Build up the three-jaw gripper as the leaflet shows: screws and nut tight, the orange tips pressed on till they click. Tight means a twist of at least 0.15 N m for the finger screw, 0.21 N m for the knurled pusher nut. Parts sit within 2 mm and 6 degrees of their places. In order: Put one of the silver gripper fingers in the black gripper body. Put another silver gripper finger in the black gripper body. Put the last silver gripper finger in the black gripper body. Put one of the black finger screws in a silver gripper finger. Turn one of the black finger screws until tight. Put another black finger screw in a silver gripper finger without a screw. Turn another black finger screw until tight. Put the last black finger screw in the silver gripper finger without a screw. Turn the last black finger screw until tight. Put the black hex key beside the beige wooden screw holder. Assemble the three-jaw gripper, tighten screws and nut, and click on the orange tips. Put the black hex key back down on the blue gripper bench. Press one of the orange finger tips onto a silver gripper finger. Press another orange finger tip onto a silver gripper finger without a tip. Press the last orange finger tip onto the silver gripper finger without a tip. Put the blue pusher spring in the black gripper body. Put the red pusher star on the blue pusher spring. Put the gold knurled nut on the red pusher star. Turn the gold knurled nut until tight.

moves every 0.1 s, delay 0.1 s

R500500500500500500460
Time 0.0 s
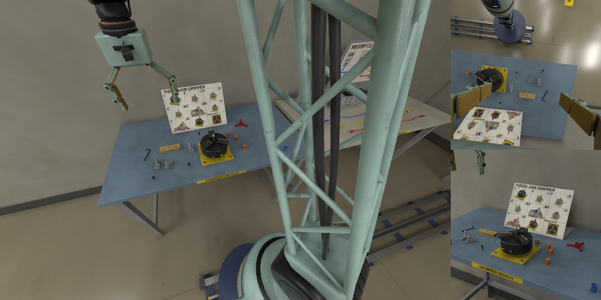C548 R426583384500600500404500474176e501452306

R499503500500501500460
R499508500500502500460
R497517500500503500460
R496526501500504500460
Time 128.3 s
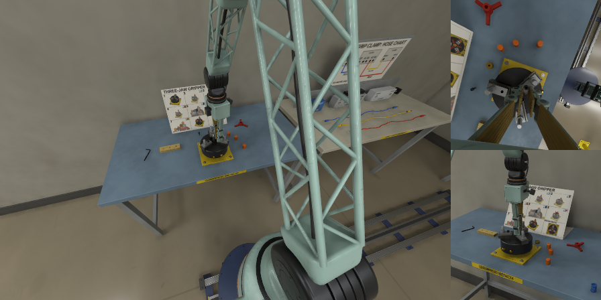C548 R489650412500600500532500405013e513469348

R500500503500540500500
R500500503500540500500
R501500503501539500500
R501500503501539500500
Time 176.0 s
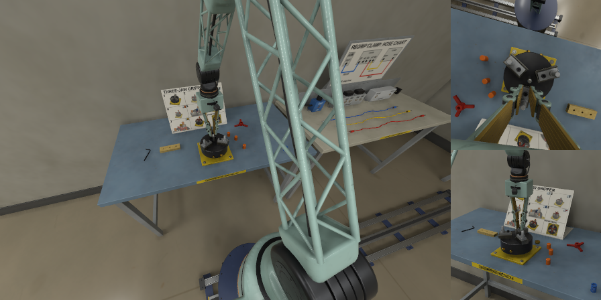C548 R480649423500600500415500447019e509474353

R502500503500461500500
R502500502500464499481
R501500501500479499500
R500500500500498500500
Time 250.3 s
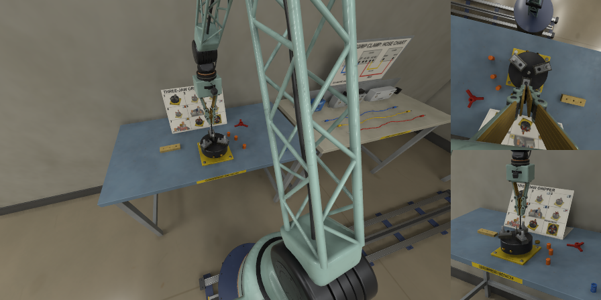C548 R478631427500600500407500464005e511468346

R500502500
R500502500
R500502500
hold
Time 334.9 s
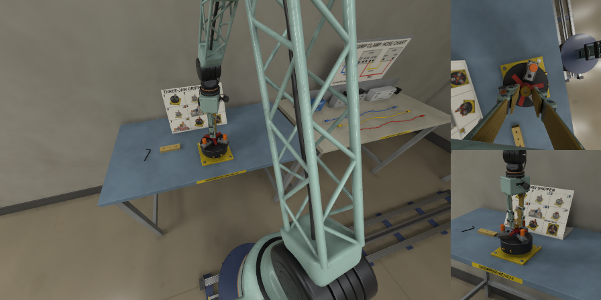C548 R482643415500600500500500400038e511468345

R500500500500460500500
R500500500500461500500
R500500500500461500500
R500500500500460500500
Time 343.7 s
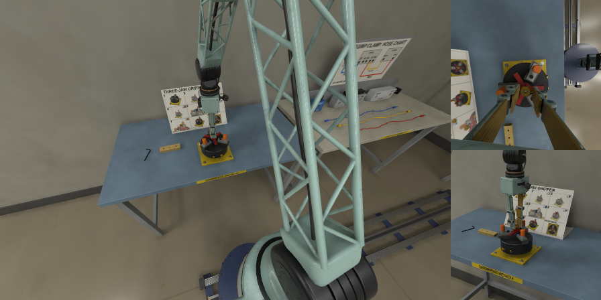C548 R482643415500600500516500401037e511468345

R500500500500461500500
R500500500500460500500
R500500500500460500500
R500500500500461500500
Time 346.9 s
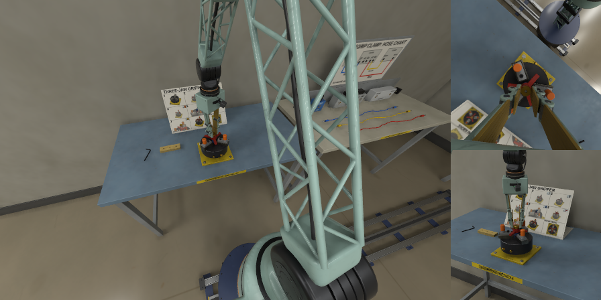C548 R482643415500600500423500436029e511468345

R500500499499540500500
R500500499499540500500
R500500499500540500500
R500500499500540500500
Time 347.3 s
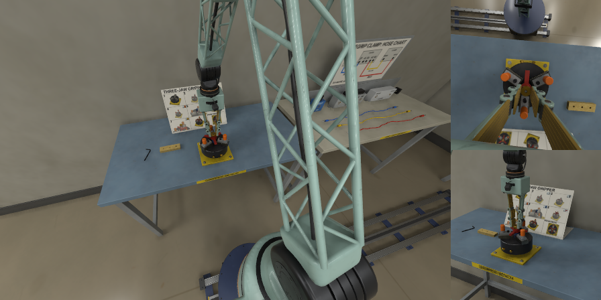C548 R482643415500600500401500485028e511468345

R500500499499539500500
R500500499499540501500
R500500499500540500500
R500500499500539500500
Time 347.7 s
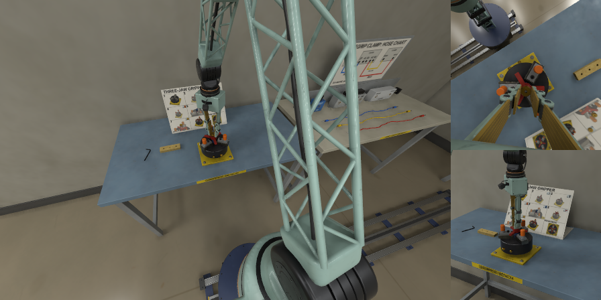C548 R482643415500600500411500546028e511468345

R500500499500539500500
R500500499500540501500
R500500499500540500500
R500500500500540500500
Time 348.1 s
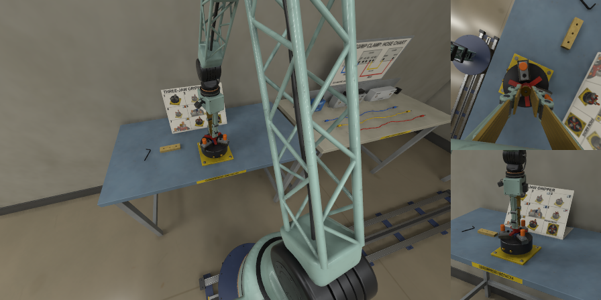C548 R482643415500600500461500592028e511468345

R500500500500540500500
R500500500500540500500
R500500499500539500500
R500500499500539500500
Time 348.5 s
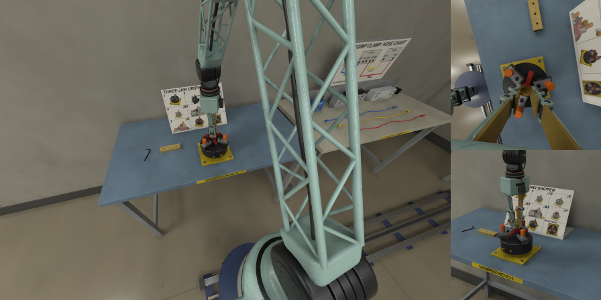C548 R482643415500600500522500598027e511468345

R500500500500540500500
R500500500500540500500
R500500500500540500500
R500500499500529500500
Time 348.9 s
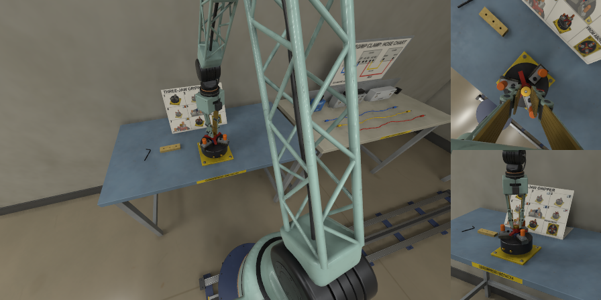C548 R482643415500600500575500567027e511468345

R500500499500512500500
hold
hold
R500500500500498500515
R500500500500494500510
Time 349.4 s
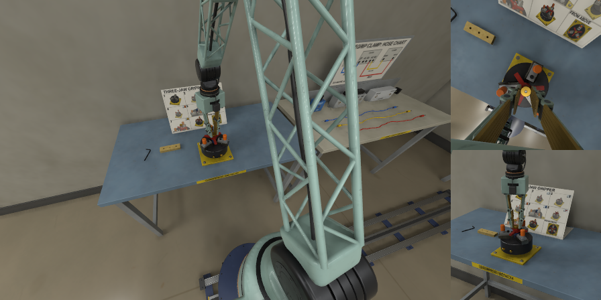C548 R482643415500600500582500558027e511468345

R500500499500481500500
R500500500500467500500
R500500500500460500500
R500500500500460500500
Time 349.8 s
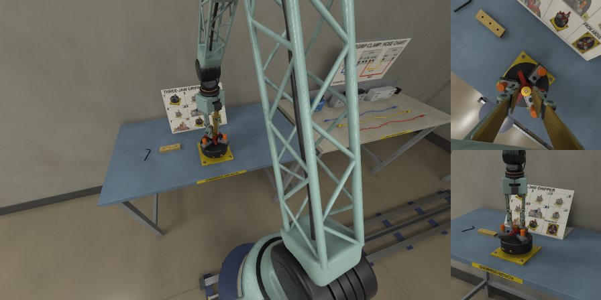C548 R482643415500600500562500579038e511468345

R500500500500460500500
R500500500500460500500
R500500500500460500500
R500500500500460500500
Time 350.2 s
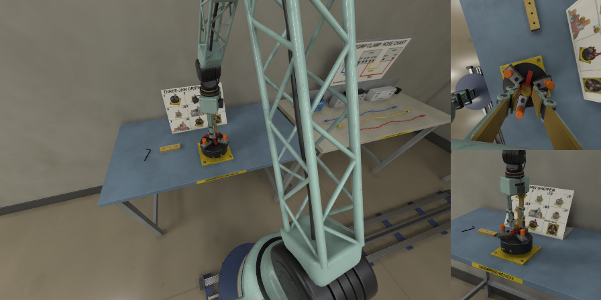C548 R482644415500600500504500600038e511468345

R500500500500461500500
R500500500500461500500
R500500500500460500500
R500500500500460500500
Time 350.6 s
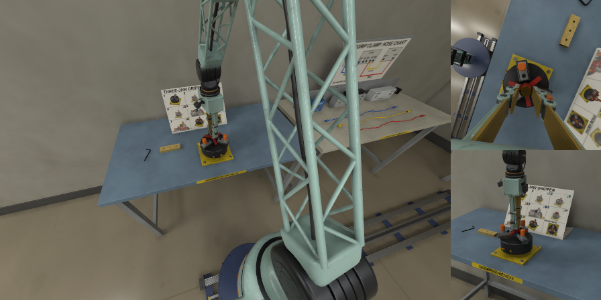C548 R482643415500600500445500584038e511468345

R500500500500461500500
R500500500500461500500
R500500500500460500500
R500500500500460499500
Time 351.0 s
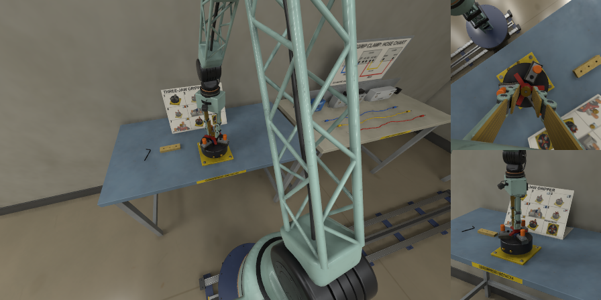C548 R482643415499600500407499536038e511468345

R500500500500460499500
R500500500500461500500
R500500500500461500500
R500500500500460500500
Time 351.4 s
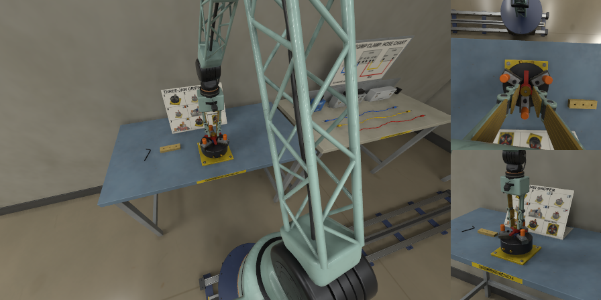C548 R482643415500600500405500468038e511468345

R500500500500460500500
R500500500500461500500
R500500500500461500500
R500500500500460500500
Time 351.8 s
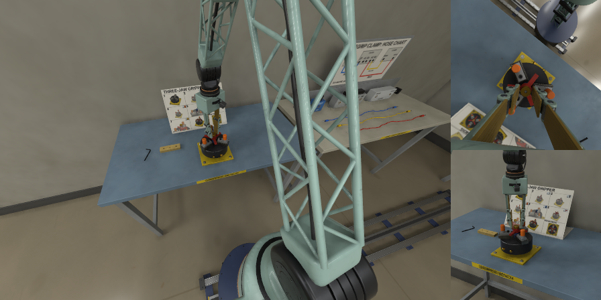C548 R482643415500600500436500423038e511468345

R500500500500460500500
R500500500500460500500
R500500500500460500500
R500500500500461500500
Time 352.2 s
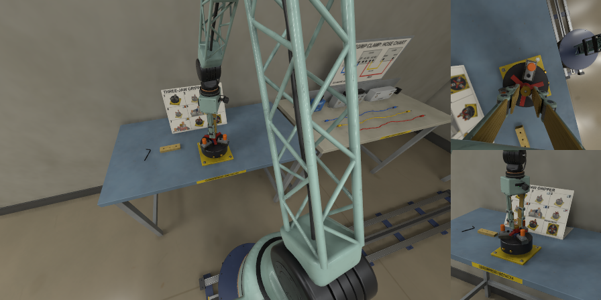C548 R482643415500600500493500400038e511468345

R500500500500461500500
R500500500500460500500
R500500500500460500500
R500500500501461500500
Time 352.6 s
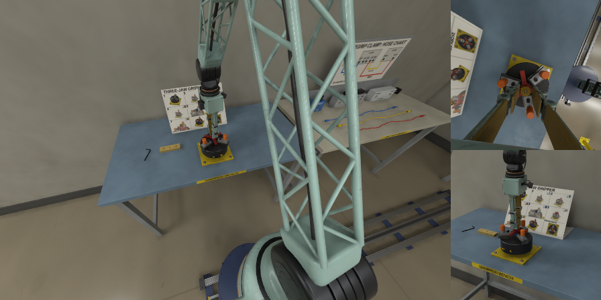C548 R482644415500600499552500415038e511468345

R500500500501461500500
R500499500500460500500
R500500500500460500500
R500501500500461500500
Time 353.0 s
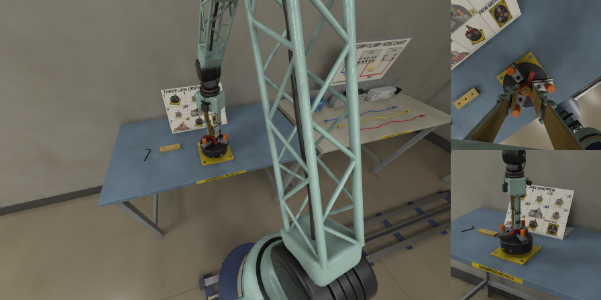C548 R482643415500600500592500461038e511468345

R500500500500461500500
R500500500500471500500
R500500500500488500500
R500500500500498500500
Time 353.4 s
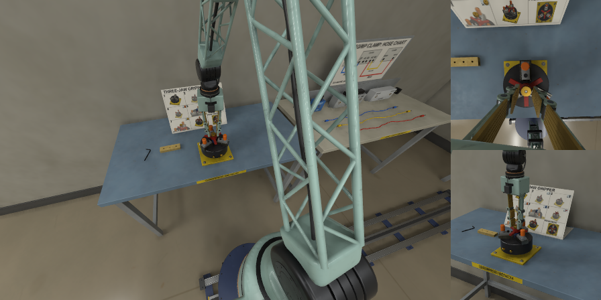C548 R482643415500600500599500515038e511468345

hold
R500500500500501500463
hold
R500500500500502500500
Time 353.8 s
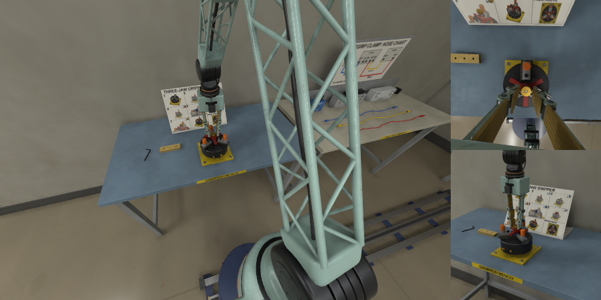C548 R482643415500600500599500517038e511468345

R500500500500513500500
R500500500500529500500
R500500500500538500500
R500500500500540500500
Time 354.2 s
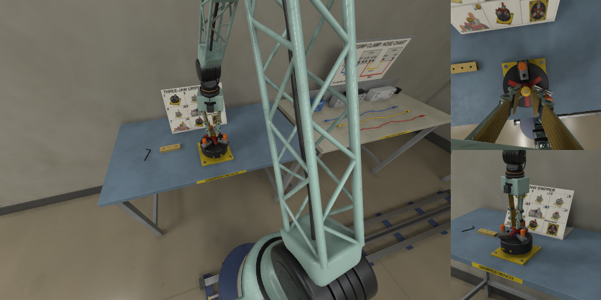C548 R482643415500600500600500494029e511468345

R500500500500540500500
R500500500500540500500
R500500500500540500500
R500500500500540500500
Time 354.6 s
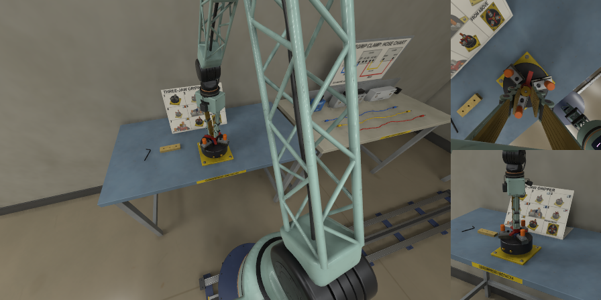C548 R482643415500600500572500431029e511468345

R500500500500540500500
R500500500500539500500
R500500500500539500500
R500500500500540500500
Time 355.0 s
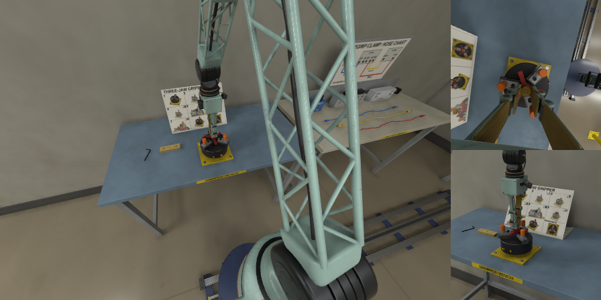C548 R482644415500600500519500402029e511468345

R500500499500540500500
R500500499500540500500
R500500499500540500500
R500500499500540500500
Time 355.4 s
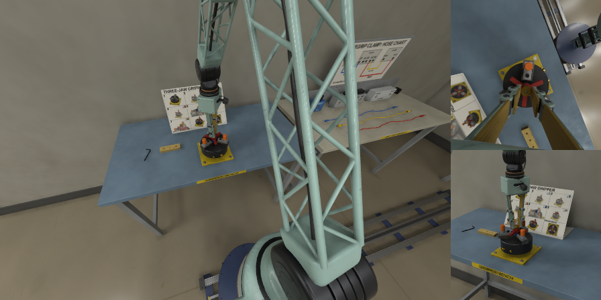C548 R482644415500600500458500409029e511468345

R500500499500539500500
R500500499500539500500
R500500499500540500500
R500500499500540500500
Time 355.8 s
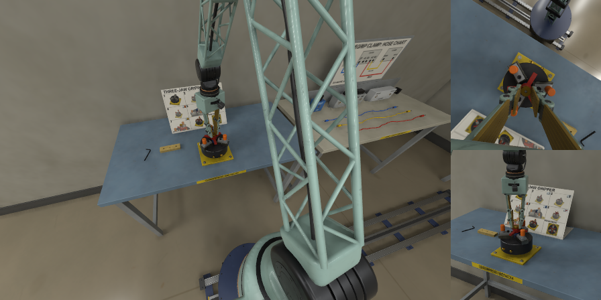C548 R482644415500600500418500443029e511468346

R500500499500540500500
R500500499500540500500
R500500499500540500500
R500500499500539500500
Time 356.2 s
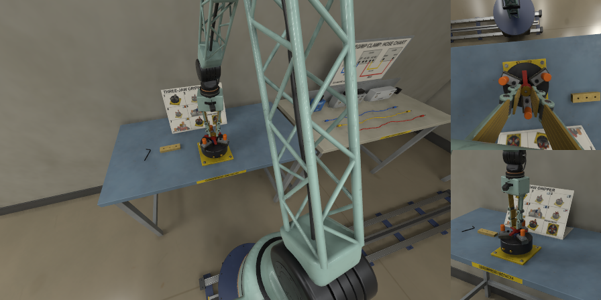C548 R482644415500600500400500503029e511468345

R500500499500539500500
R500500499500540501500
R500500499500540501500
R500500500499540500500
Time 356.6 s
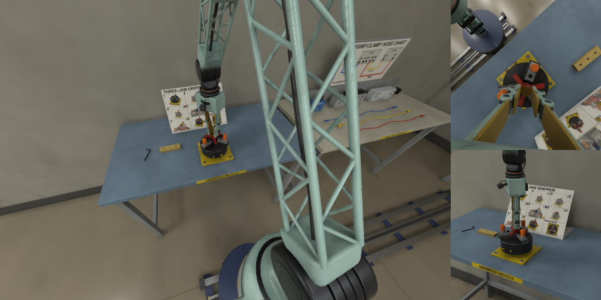C548 R482644415500600500420500560029e511468345

R500500500499540500500
R500500500500540500500
R500500499501539500500
R500500499500539500500
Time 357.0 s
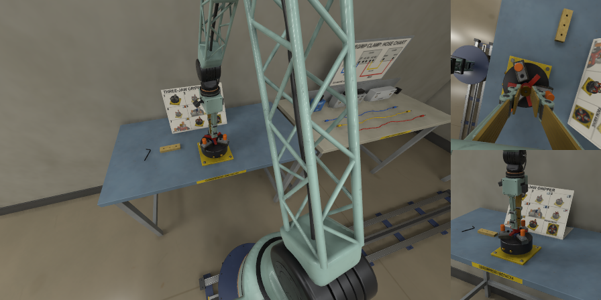C548 R482644415500600500470500595029e511468346

R500500500500540501500
R500500500500540501500
R500500500500540500500
R500500500500539499500
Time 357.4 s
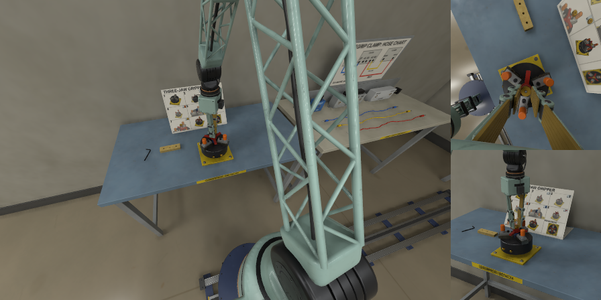C548 R482644415500600500538500592029e511468345

R500500500500539500500
R500500499500535501500
R500500500500520501500
hold
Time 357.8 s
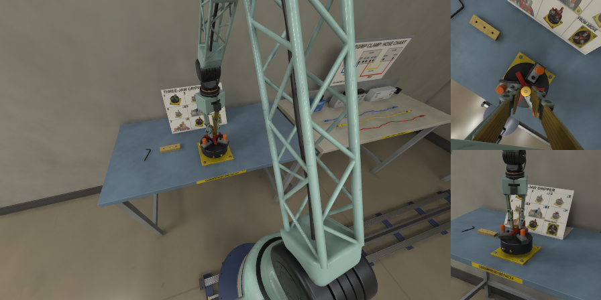C548 R482644415500600501581500559029e511468345

hold
R500500500500498500514
R500500499501494500508
R500500500500481500500
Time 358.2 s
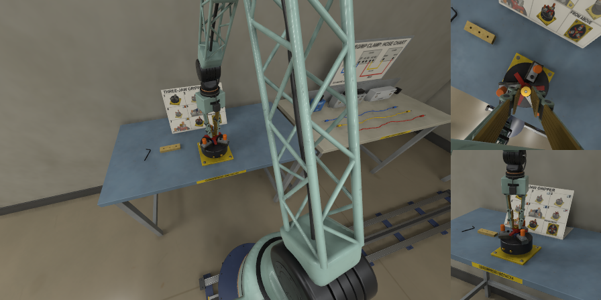C548 R482644415500600500580500560031e511468345

R500499500500467500500
R500500500500461500500
R500500499500460500500
R500500500500460500500
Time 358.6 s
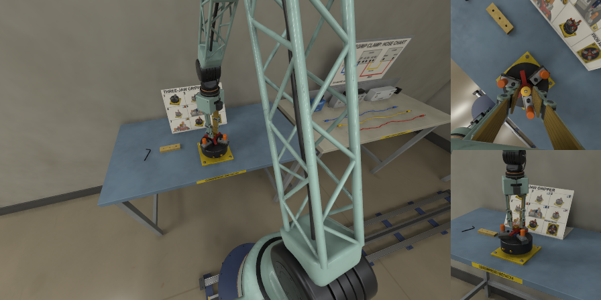C548 R482644415500600500548500587037e511468345

R500500500500460500500
R500500500500460500500
R500500501500460500500
R500500500500461500500
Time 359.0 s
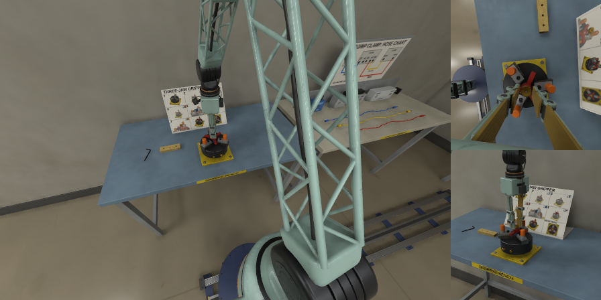C548 R482644415500600500480500598037e511468345

R500500500500461500500
R500500500500460500500
R500500500500460500500
R500500500500461500500
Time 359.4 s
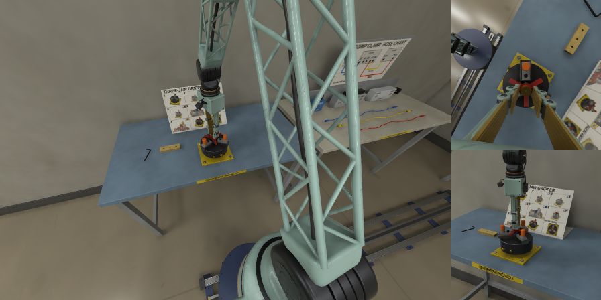C548 R482644415500600500427500568037e511468345

R500500500500461500500
R500500500500460500500
R500500500500460499500
R500500500500460499500
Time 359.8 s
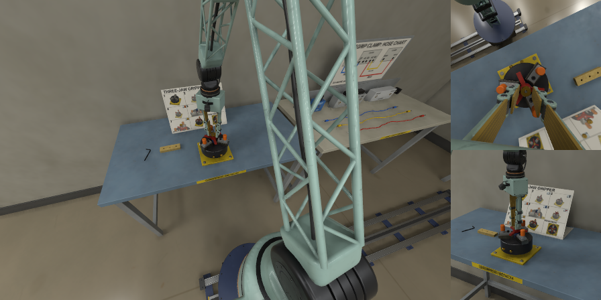C548 R482644415499600500402499521037e511468345

R500500500500461500500
R500500500500461500500
R500500500500460500500
R500500500500460500500
